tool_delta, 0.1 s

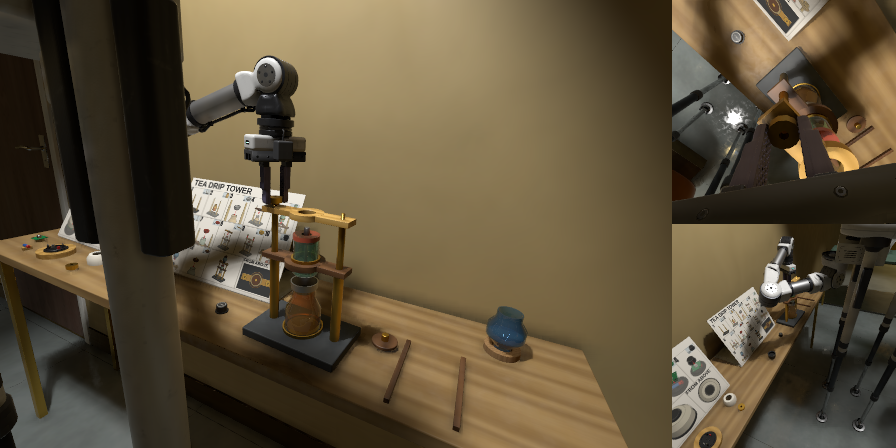R -116 132 633, 0 100 0, 82 0 57, 27. Base. Camera 432, 2 28 96, 100 -6 0

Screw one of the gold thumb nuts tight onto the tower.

R500500500500500542494 B500500500
